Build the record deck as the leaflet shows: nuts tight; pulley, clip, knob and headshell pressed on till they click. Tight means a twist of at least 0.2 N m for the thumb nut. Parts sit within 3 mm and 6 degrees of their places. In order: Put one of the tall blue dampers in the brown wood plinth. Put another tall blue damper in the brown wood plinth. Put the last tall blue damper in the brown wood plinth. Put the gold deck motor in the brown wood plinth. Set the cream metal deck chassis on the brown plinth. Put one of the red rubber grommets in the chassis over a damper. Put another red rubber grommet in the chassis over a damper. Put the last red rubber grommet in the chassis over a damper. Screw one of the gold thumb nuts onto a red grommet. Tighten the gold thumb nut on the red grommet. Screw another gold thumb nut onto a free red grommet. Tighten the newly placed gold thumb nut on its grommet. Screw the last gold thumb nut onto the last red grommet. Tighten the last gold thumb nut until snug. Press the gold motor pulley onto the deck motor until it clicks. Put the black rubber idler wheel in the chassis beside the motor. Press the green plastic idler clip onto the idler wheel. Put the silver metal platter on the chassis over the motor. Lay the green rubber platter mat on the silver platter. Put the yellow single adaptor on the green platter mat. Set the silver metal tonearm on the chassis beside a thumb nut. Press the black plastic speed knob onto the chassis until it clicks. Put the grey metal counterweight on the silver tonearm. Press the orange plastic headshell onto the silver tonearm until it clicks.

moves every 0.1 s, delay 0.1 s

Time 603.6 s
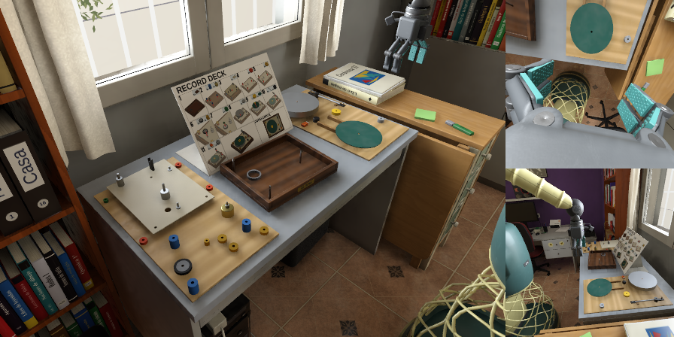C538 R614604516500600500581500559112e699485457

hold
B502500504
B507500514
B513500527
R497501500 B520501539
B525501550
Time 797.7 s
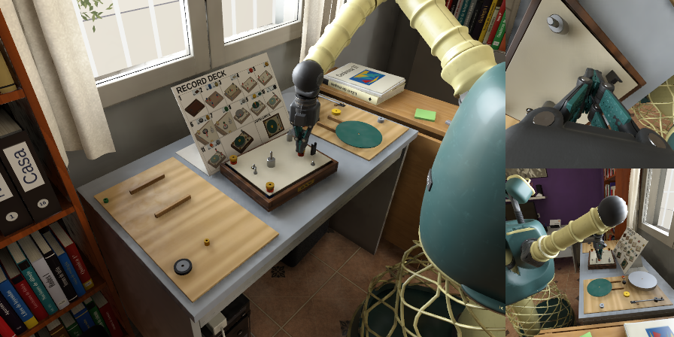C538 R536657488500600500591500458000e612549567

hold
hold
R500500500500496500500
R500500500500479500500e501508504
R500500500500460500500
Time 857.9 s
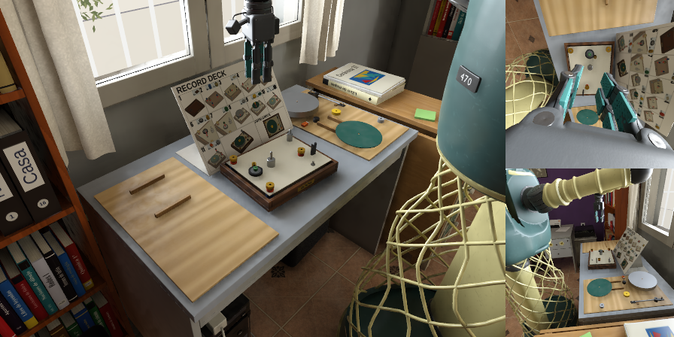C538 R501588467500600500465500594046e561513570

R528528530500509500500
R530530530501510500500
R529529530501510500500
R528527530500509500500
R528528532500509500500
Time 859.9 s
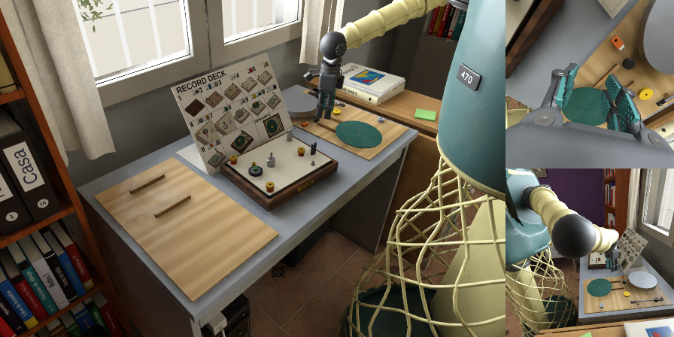C538 R565656539500600500537500593050e674556572

R512522514500504500500e510505494
R505515505
R501508500
R499503499
hold
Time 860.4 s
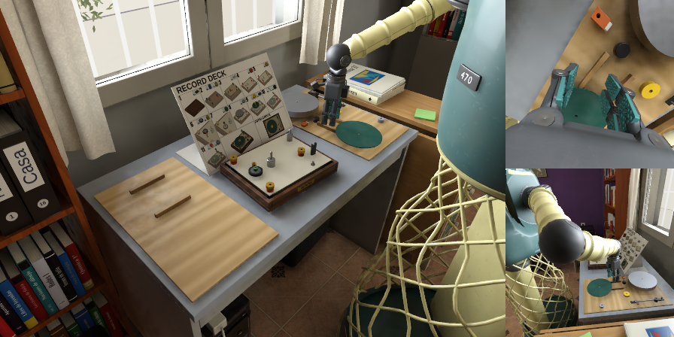C538 R570665545500600500542500591050e676557570

hold
hold
R500506500
R499512500
R499515499
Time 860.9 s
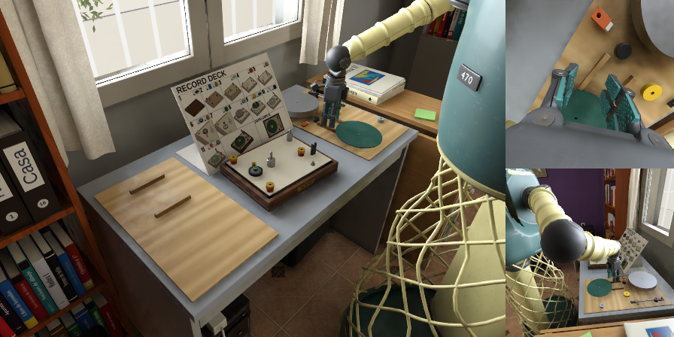C538 R570667545500600500542500591050e675558571

R500514500
R504511498e499505499
R507506496e505505496
R511502494
R514500493
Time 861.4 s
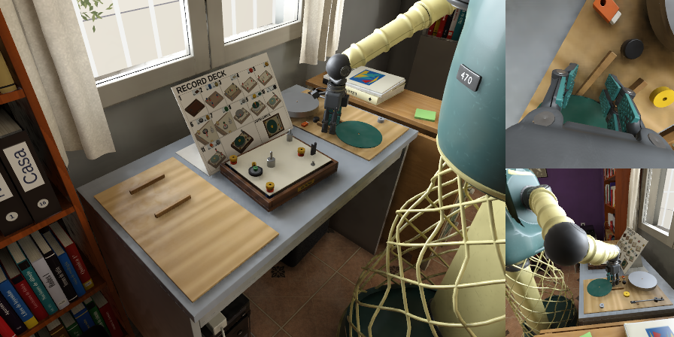C538 R571673544500600500542500591050e674560571

R515500492
R515500492
R516500492
R516499492e516498492
R515499493
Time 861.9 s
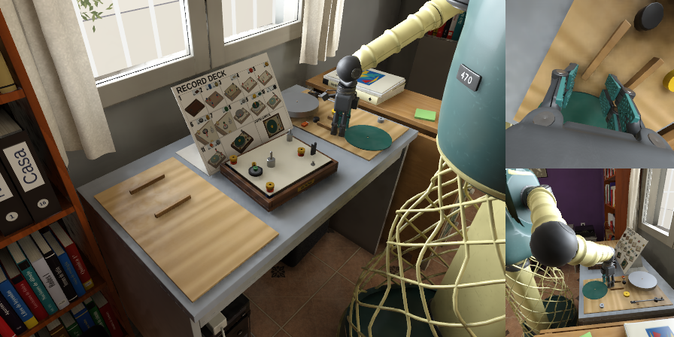C538 R580673539499600500542500591050e683558567

R516500492
R515500492
R515500493
R514500493
R511500493
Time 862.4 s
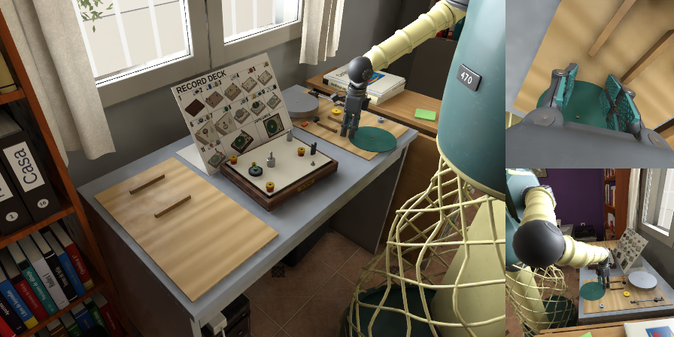C538 R589673536500600500542500591050e689556563

R504497497e505501496
R497492501
R494483503
R494475502
R495471501e506488499
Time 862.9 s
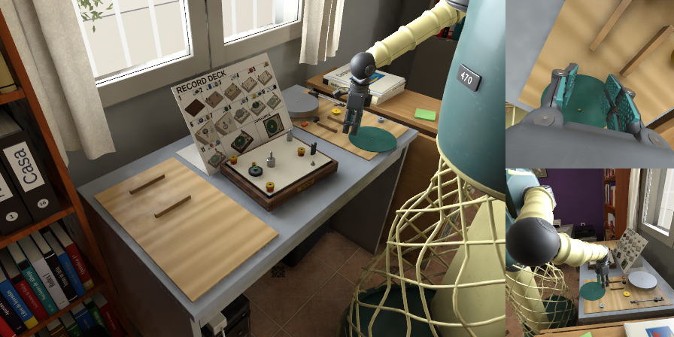C538 R588666536500600500542500591050e691552563

R495471501e506490498
R497478501e505493498
R498486501
R498493500
hold
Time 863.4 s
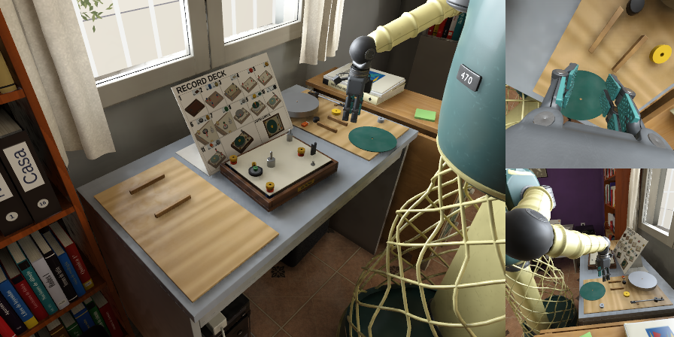C538 R586656536500600500542500591050e693549562

hold
hold
R500493500
R501485500
R501475499
R501468499e510491493
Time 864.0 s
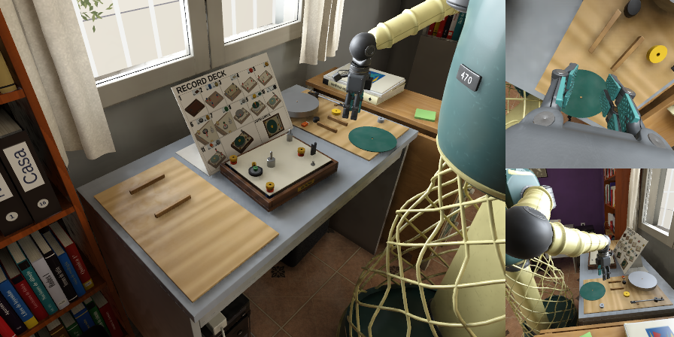C538 R587651537500600500542500591050e695546561

R501467499
R500471499
R500479499
R500487500
R500494500
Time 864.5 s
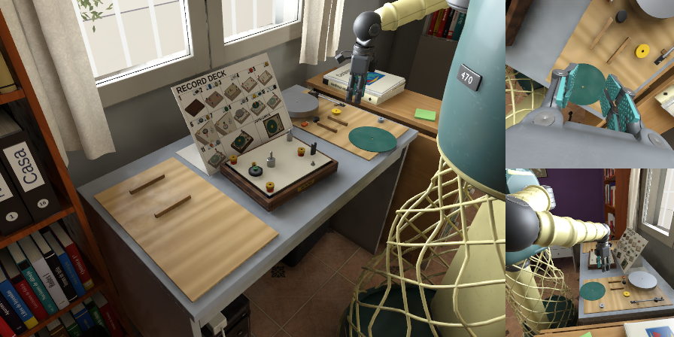C538 R587636536500600500542500591050e699541558

R500498499
hold
hold
B500500499
B499500495
B498500487
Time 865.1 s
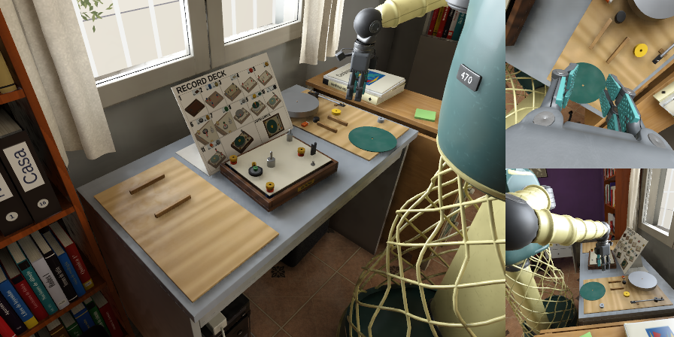C538 R587635536500600500542500591050e699541558

B496500478
R502499500 B493500469
B492500460
R502500500500501500500 B491500452
B489501444
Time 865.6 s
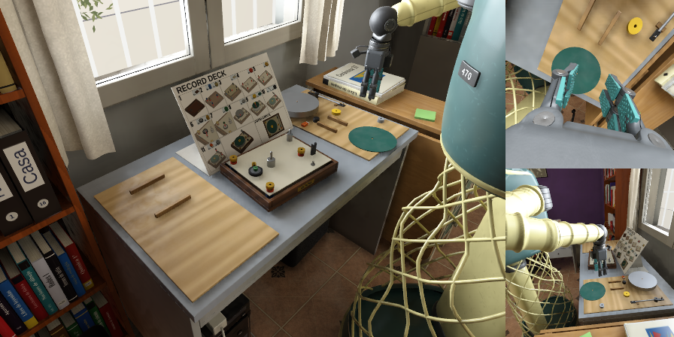C538 R603635541500600500551500586050e717541552

B487501438
B486501433
R501499499 B485501429
B485501425
B484501422
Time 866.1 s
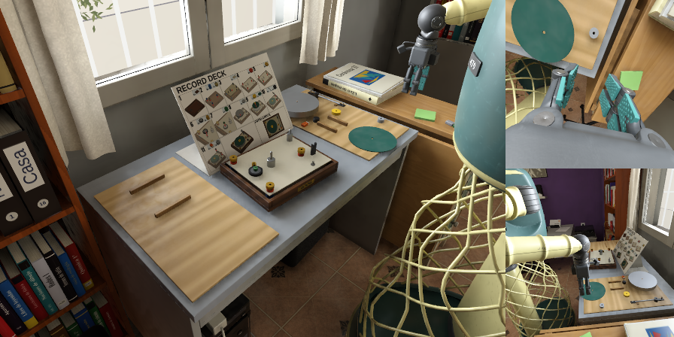C538 R646636546500600500571500571050e759541529

B483501420
B484501421
R500499499 B484501421
B484501423
B485501427
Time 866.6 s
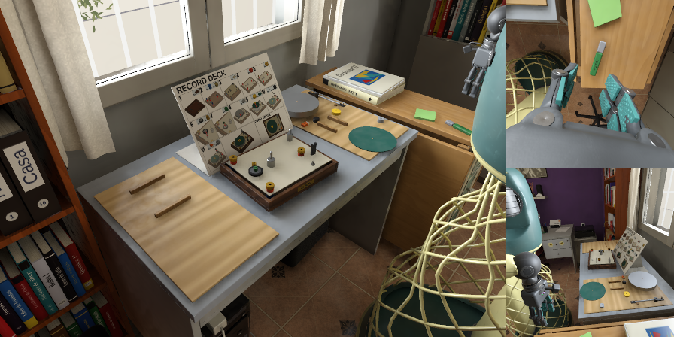C538 R698636538500600500589500546050e800541487

B486501431
B487501435
B488501442
B489501449
R498500500 B491501456
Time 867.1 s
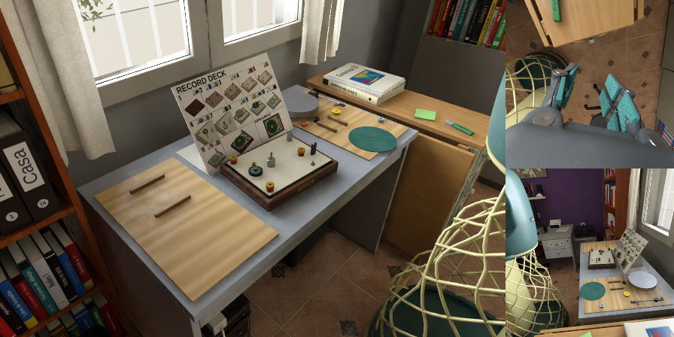C538 R742635517500600500598500520050e827541436

B493501465
B494500474
B496500482
R498499501 B498500491
hold
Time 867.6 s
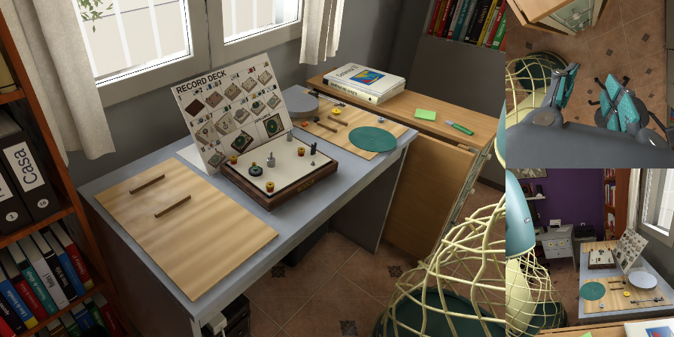C538 R756636506500600500600500509050e832541420

hold
hold
hold
hold
hold
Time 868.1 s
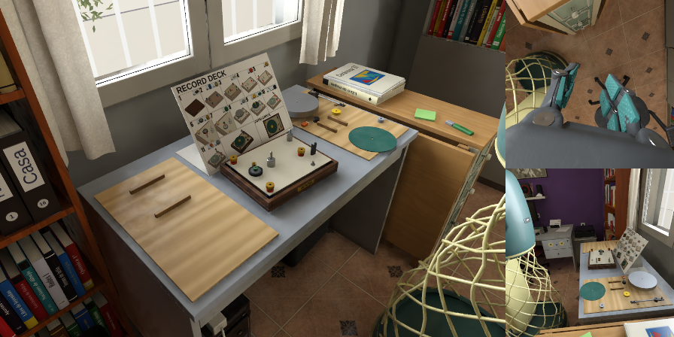C538 R756635506500600500600500509050e832541420

R498500501
R496500502500499501500
R495499503500499502500e501497505
R493499504500498503500e501495508
R491500506500498503500e502497510
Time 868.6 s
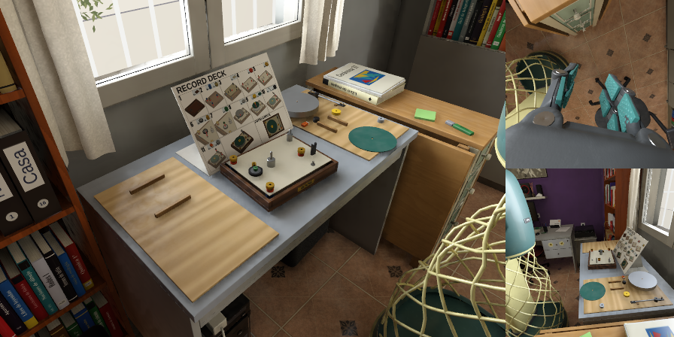C538 R754635507498600500599502510050e833540423

R489500507500498504500e501499512
R487499508500497505500e501497514
R485498509500497506500e501495516
R483498511500497506500e501495520
R481499511500496507500e501496520
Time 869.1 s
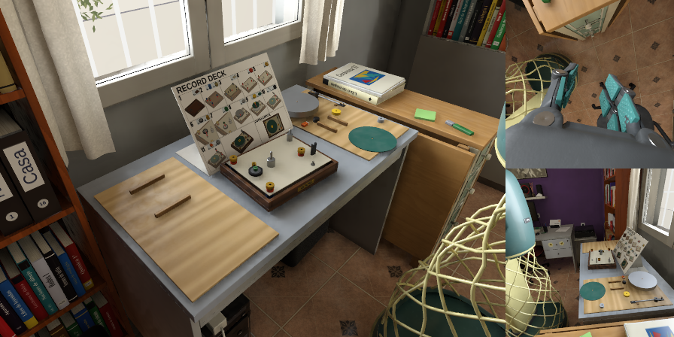C538 R748635511490600499598510515050e833539430

R479498512500496508500e500497521
R477497513500496508500e500495525
R475497514500496509500e498495529
R473497515500496510500e498496528
R470495516500496510500e498496530
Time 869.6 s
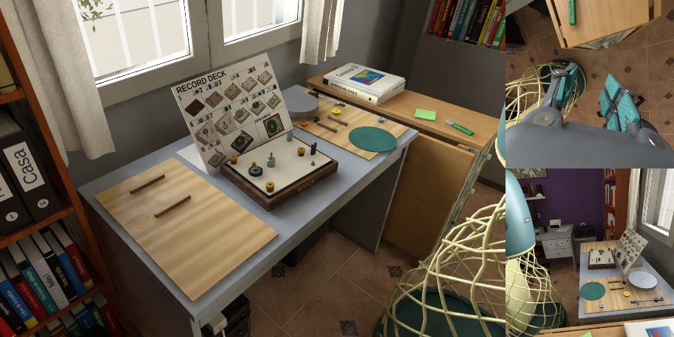C538 R736634518476597498595524522050e833536444

R468494516500497511500e496496532
R466493517500497511500e496497532
R464493518500497511500e495497535
R462493518501497512500e493497536
R461492519501498513500e492498536
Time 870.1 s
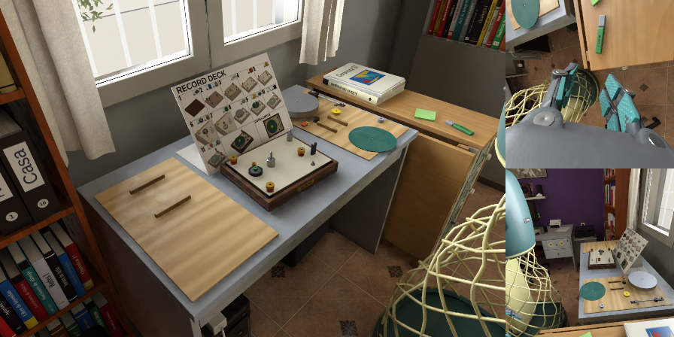C538 R718631528457590495586542528050e831534462

R459490519500499513500e491499537
R458490519500499513500e489499539
R456490520501499512500e487500539
R455490521501500512500
R454489521500501513500
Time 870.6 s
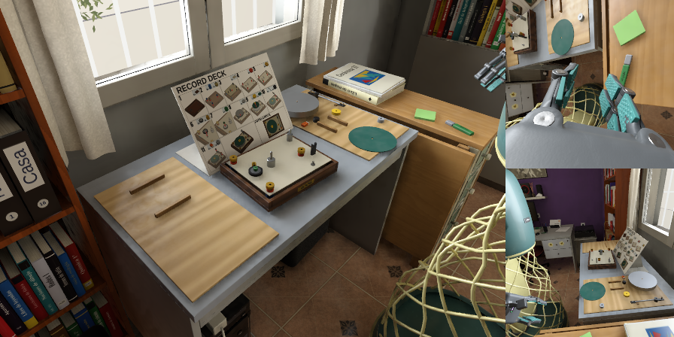C538 R695626539438578494573561531050e825533484

R454489520500502513500e482500540
R453490521500503512500e479498542
R452491521500504512500e478502540
R452490521500505512500
R453491520500505511500
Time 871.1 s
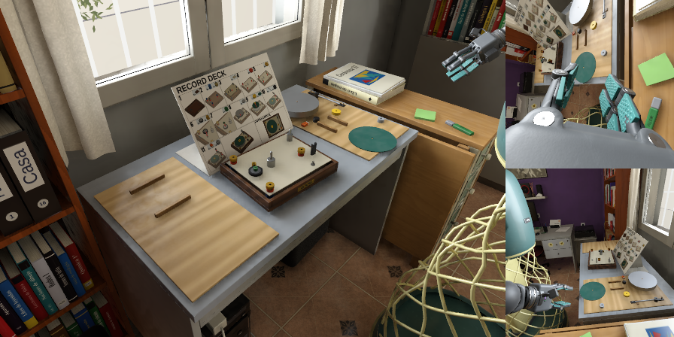C538 R667621552420560496557578527050e811536510

R453492521500506510500
R453494520500507509500
R454495519499507508500
R455497518499507508500
R456498518499508507500
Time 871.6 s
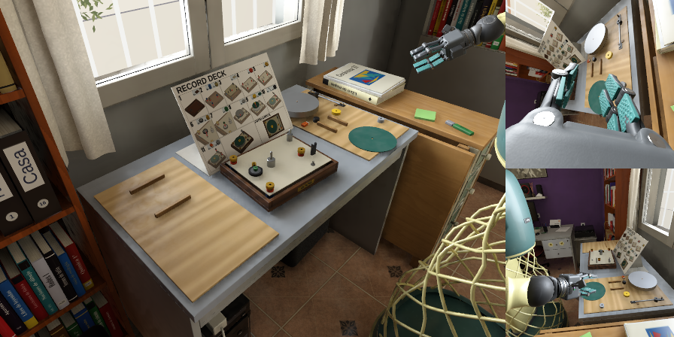C538 R641617563411545505545587520050e794541530

R457501516498509506500
R458502515498509505500
R460504513498508504500
R461505512498508503500
R463507510498509502500e466513521
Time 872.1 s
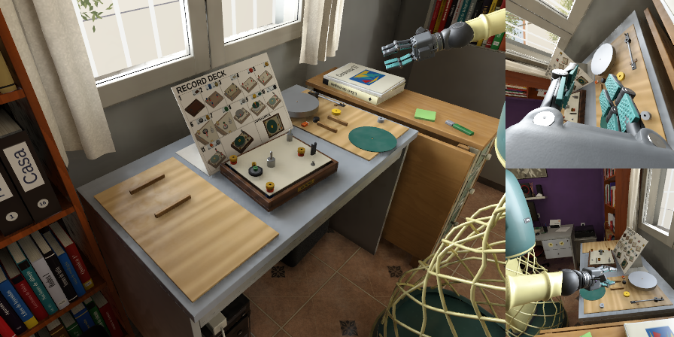C538 R620618571409538516539591511050e780548541

R464509508497509501500e468516518
R466510506497508500500e468517516
R468512505497508499500e469514515
R470512502497508499500e469515513
R471513500497507499500e471515511
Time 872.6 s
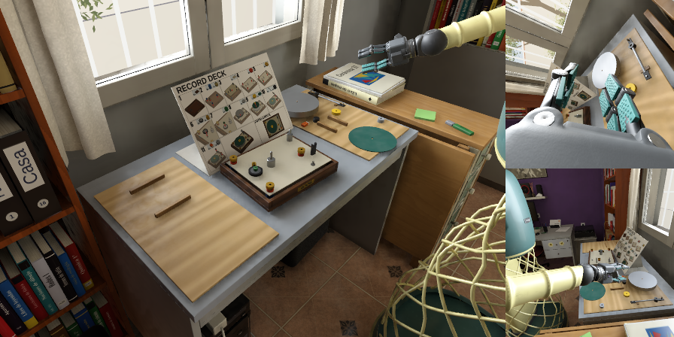C538 R600624576411538527539592500050e762556551

R474514499497507498500e471513510
R475513498496507497500e472515508
R477514496496506497500e474514507
R479514495497505497500e475512506
R481512494497504497500e477510505
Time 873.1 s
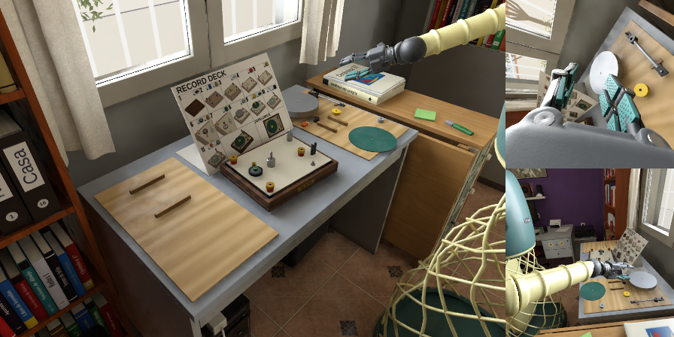C538 R586632575417543535542590488050e746564556

R482512494497504497500e478511504
R484512493497504496500e480511503
R486511493497503496500e482510502
R488510493497503497500
R489509493498503498500
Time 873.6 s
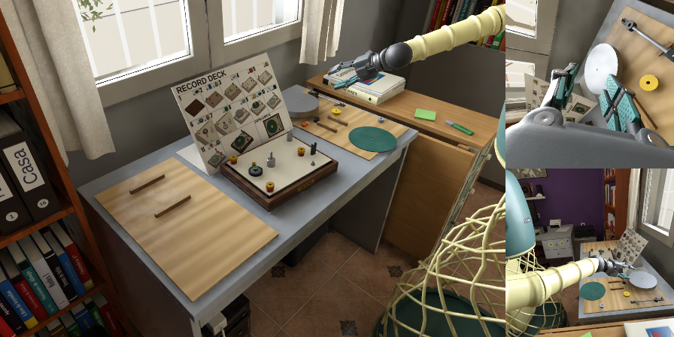C538 R577639572422550538546586480050e735570558

R491507494498502498500e488506501
R492506495498501498500e490506500
R494505496499501498500e492504500
R496504496499501498500e494503500
R497502497
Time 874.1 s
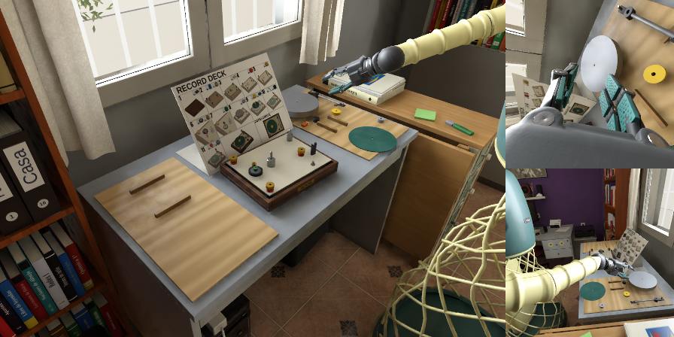C538 R572643569426555539549583474050e727573559

hold
R499500499
hold
hold
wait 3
R501499500
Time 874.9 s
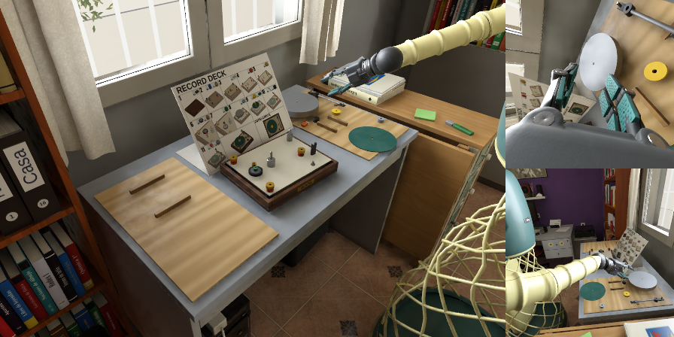C538 R571643569427556539549583474050e727574559

hold
hold
hold
R496509501500500500494
R493518502
R490527504
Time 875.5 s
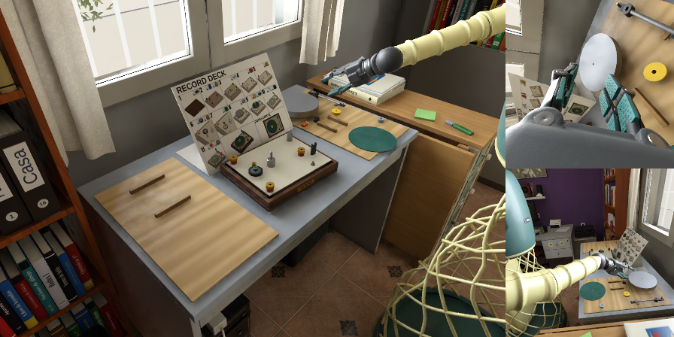C538 R571645569427556539549583474044e726574558

R489530505500501500500
R491525504
R495517503e494513496
R498507502
R500502500
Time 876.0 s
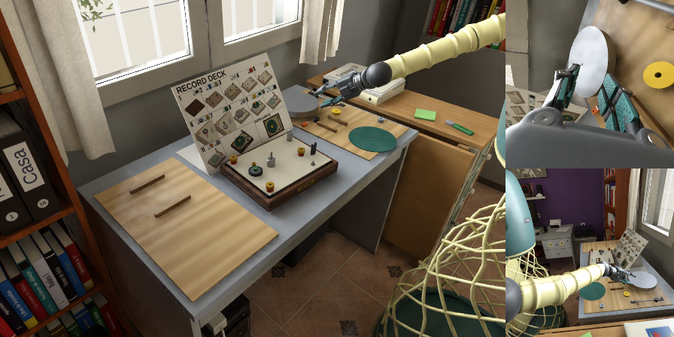C538 R566659571427556539549583474044e720583556

hold
hold
R499508500
R498516501
R498520502
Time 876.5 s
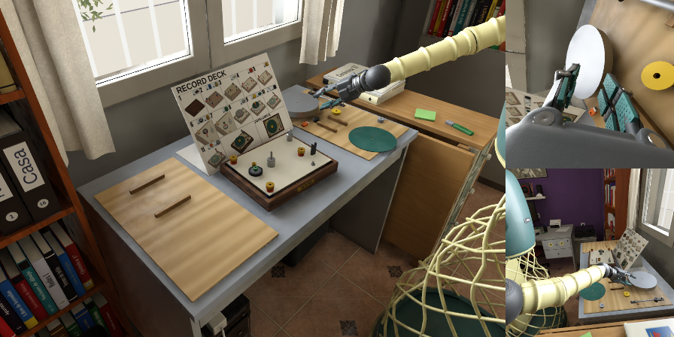C538 R566661572427556539549583474044e719584556

R497519502
R495514502502500503500
R492505503504500507500
R493501503505500509500e508531483
R495497502505500510500e511534480
